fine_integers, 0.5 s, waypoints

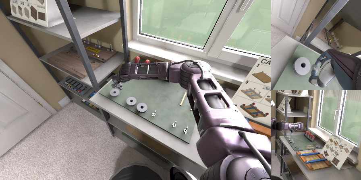R 590 -35 62, 1 0 -100, 91 42 1, 9, tips 15 23 91, 15 53 93, 6 37 54, -8 35 49, -18 34 44. Base. Head -15 49. Camera 127 -22 552, 63 -17 -75, -26 -97 0
58992,-3536,6216,16918,26347,52,947,1486,2306,9080,1490,5326,9251,554,3700,5447,-801,3458,4908,-1798,3388,4406,0,0,0,-2614,8539

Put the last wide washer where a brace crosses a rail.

50604,-16394,7836,12973,28617,-31,0,1442,2701,8873,1573,4669,8976,552,3701,5471,-900,3553,4812,-1797,3483,4409,0,0,0,-2593,8542
